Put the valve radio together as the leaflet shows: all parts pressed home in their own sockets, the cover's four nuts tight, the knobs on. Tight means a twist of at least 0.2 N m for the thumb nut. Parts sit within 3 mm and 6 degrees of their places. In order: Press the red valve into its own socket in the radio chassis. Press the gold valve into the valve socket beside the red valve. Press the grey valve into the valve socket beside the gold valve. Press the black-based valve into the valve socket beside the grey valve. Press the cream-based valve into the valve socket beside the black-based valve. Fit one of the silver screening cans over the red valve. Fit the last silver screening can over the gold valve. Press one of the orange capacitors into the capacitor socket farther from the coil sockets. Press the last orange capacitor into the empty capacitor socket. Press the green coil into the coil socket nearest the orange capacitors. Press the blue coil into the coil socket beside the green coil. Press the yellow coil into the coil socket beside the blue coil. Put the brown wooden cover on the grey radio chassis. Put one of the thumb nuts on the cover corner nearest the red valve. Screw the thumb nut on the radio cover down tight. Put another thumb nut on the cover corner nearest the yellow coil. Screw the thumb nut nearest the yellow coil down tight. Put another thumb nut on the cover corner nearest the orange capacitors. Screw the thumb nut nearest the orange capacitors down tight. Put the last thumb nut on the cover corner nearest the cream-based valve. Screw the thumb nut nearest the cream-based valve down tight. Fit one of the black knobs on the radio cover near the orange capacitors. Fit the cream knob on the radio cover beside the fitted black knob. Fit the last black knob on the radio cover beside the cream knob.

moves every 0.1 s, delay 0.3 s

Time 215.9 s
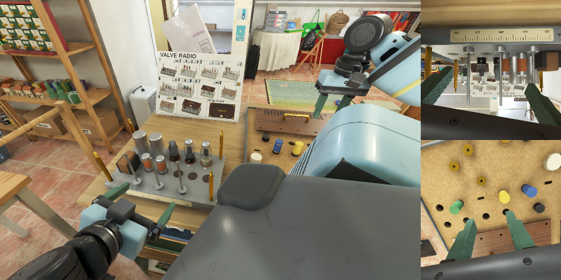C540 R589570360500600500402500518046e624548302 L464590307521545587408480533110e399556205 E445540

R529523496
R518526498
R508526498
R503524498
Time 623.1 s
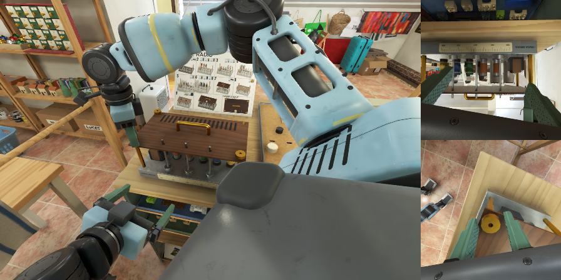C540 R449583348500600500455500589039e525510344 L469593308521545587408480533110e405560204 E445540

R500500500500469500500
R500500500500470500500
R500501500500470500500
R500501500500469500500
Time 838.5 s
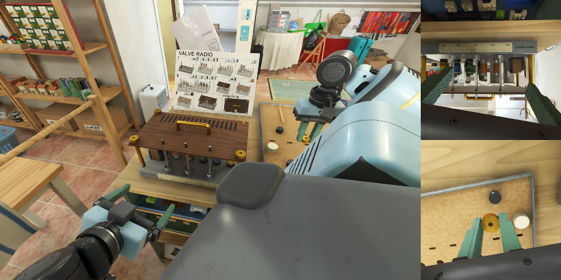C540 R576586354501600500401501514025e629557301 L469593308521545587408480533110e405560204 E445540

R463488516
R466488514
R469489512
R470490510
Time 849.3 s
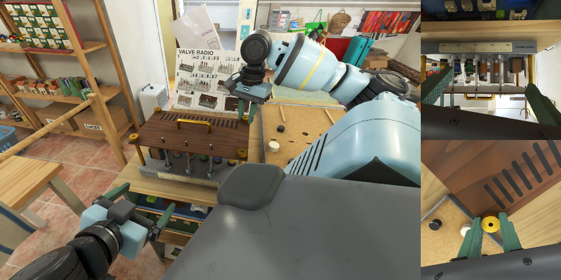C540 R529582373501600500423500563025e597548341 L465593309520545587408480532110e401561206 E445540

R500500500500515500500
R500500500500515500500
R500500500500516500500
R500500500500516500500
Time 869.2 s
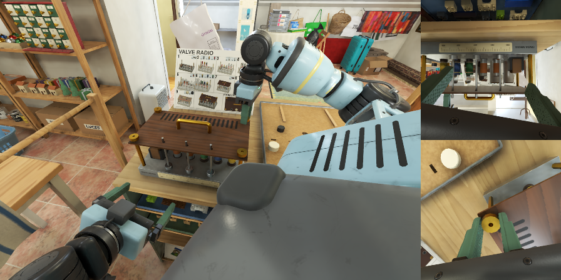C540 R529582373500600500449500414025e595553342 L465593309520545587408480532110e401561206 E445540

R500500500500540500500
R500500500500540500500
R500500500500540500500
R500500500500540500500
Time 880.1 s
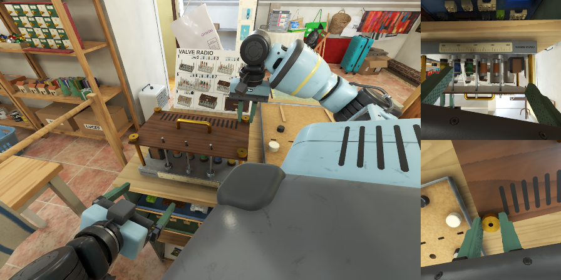C540 R529582372501600500405501531025e594557343 L465593309520545587408480532110e401561206 E445540

R499500500500541500500
R499500500500540500500
R500500500500531500500
R500500500500515500500
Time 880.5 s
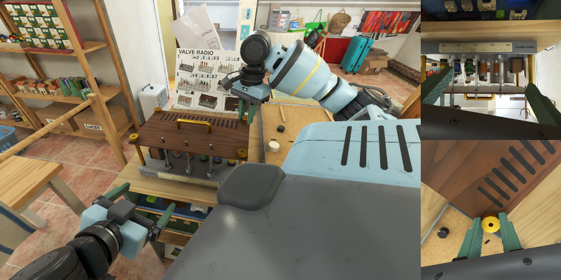C540 R529582372501600500439500580025e594557343 L465593309520545587408480532110e401561206 E445540

R500500500500504500500
hold
hold
R500500500500500500514
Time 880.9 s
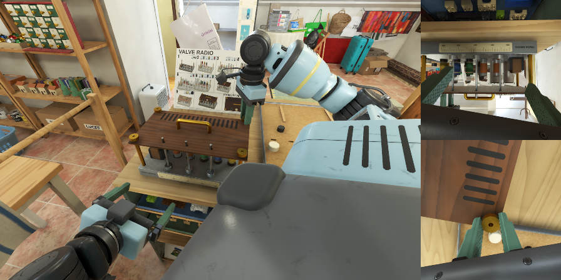C540 R529582373501600500478500598025e593557343 L465593309520545587408480532110e401561206 E445540

hold
hold
hold
hold
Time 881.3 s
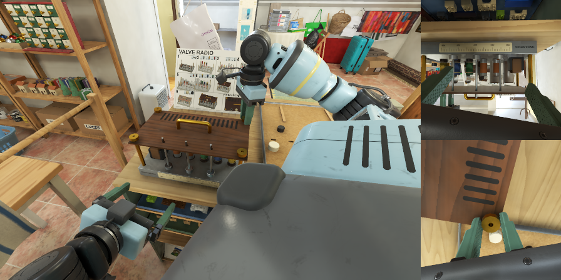C540 R529582373501600500479500598035e593557343 L465593309520545587408480532110e401561206 E445540

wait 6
R500500500500493500500
R500500500500481500500
R500500500500472500500
R500500500500469500500
R500500500500468500500
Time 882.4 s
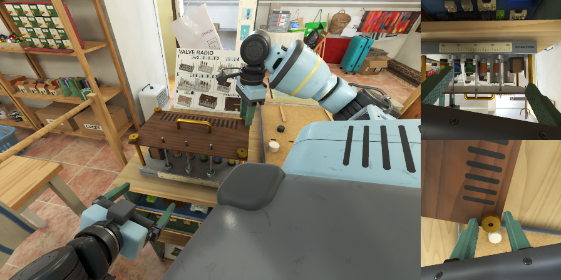C540 R529582373501600500475500597039e593557343 L465593309520545587408480532110e401561206 E445540

R500500500500469500500
R500500500500469500500
R500500500500469500500
R500500500500469500500
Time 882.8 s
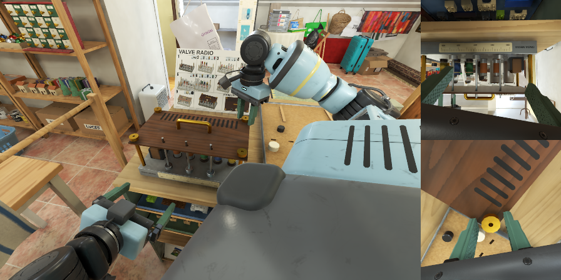C540 R529582372501600500436500577039e593558343 L465593309520545587408480532110e401561206 E445540

R500500500500469500500
R500500500500469500500
R500500500500469500500
R500500500500469500500
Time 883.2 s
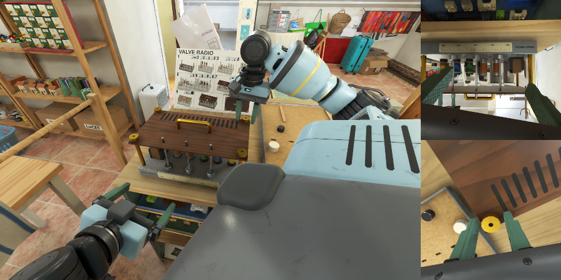C540 R529582372501600500409500540039e593558343 L465593309520545587408480532110e401561206 E445540

R500500500500469500500
R500500500500469500500
R500500500500469500500
R500500500500468500500
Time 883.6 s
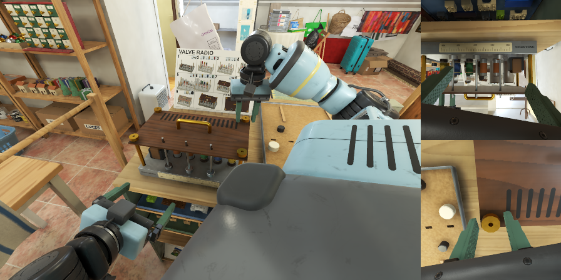C540 R529582373500600501400500495039e593558343 L465593309520545587408480532110e401561206 E445540

R500500500500468500500
R500500500500469500500
R500500501500469500500
R500500501500469500500
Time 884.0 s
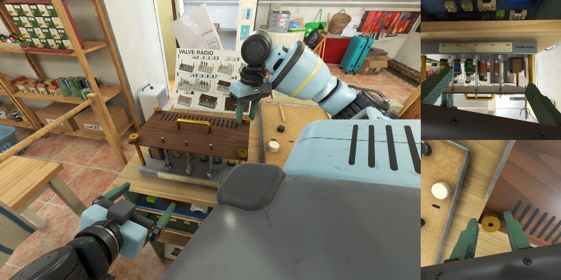C540 R529582373500600501413500450039e593559343 L465593309520545587408480532110e401561206 E445540

R500500500500469500500
R500500499500469500500
R500500499500469500500
R500500500500469500500
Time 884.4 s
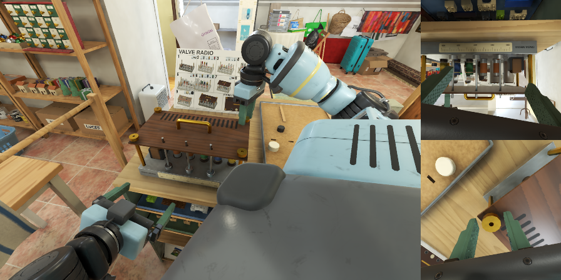C540 R529582373499600501445500417039e593559343 L465593309520545587408480532110e401561206 E445540

R500500500501469500500
R500500500501469500500
R500500500500476500500
R500500500500488499500
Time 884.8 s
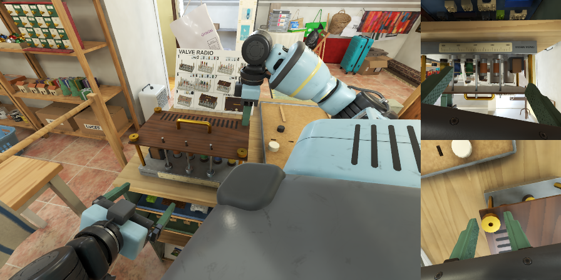C540 R529582373499600500488500401039e593559343 L465593309520545587408480532110e401561206 E445540

hold
R500500500500500500500
hold
hold
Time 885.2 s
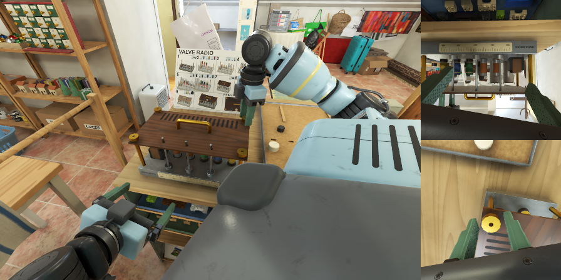C540 R529582373499600500521501402039e593559343 L465593309520545587408480532110e401561206 E445540

hold
hold
R500500500500500500497
hold
R500500500500500500497
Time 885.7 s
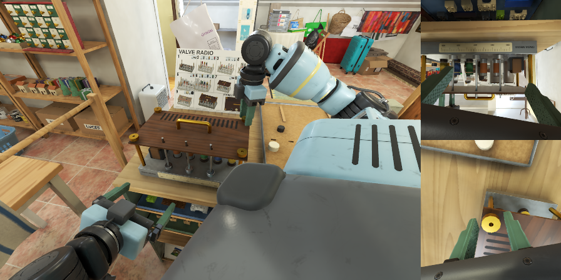C540 R529582373499600500521501402039e593559343 L465593309520545587408480532110e401561206 E445540

hold
R500500500500500500497
hold
R500500500500500500497
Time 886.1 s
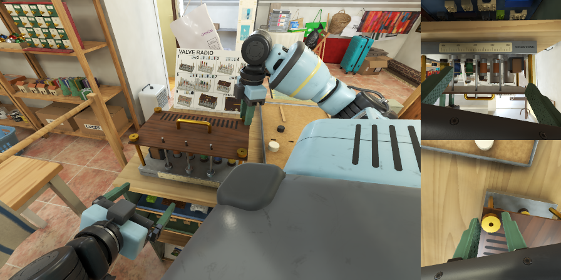C540 R529582373499600500521501402033e593559343 L465593309520545587408480532110e401561206 E445540

hold
R500500500500500500497
hold
R500500500500500500497
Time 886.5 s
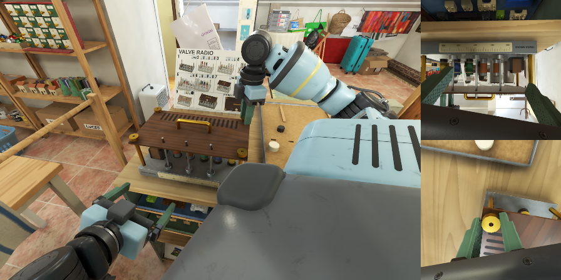C540 R529582373499600500521501402027e593559343 L465593309520545587408480532110e401561206 E445540

hold
R500500500500500500497
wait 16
R500500500500509500500
R500500500500525500500
R500500500500536500500
R500500500500540500500
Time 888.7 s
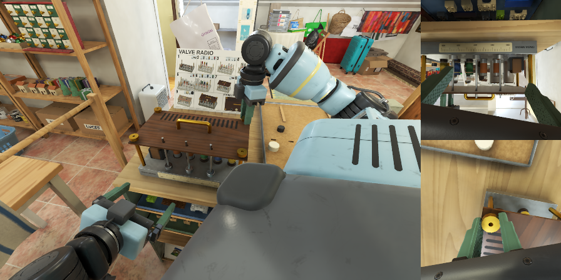C540 R529582373499600500520501402025e593559343 L465593309520545587408480532110e401561206 E445540

R500500500500540500500
R500500500500540500500
R500500500500541500500
R500500500500541500500
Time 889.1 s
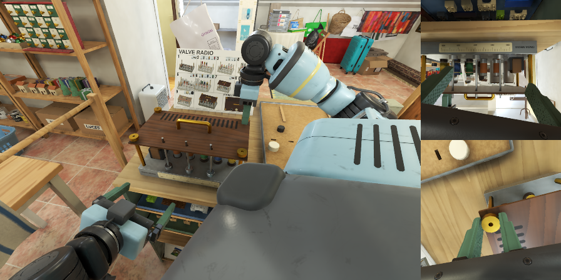C540 R529582373499600501468501405025e593559343 L465593309520545587408480532110e401561206 E445540

R500500500500540500500
R500500500500540500500
R500500500500540500500
R500500500500540500500
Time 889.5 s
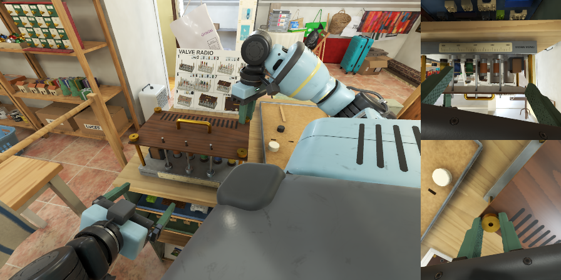C540 R529582373500600501420501440025e593560343 L465593309520545587408480532110e401561205 E445540

R500500500500540500500
R500500500500541500500
R500500500500541500500
R500500500500540500500
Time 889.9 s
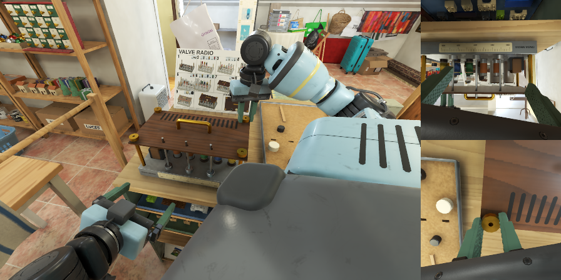C540 R529582373501600501400501495025e593560343 L465593309520545587408480532110e401561206 E445540

R500500500500540500500
R500500500500540500500
R500500500500540500500
R500500500500540500500
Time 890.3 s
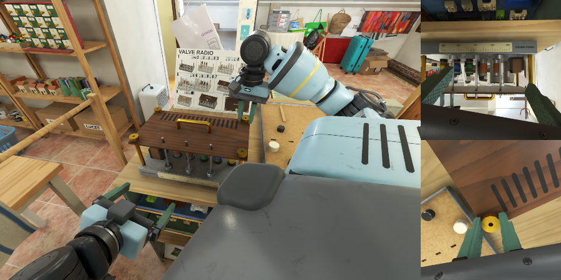C540 R529582373501600500415501552025e592560343 L465593309520545587408480532110e401561206 E445540

R500500500500541500500
R500500500500532500500
R500500500500515500500
hold
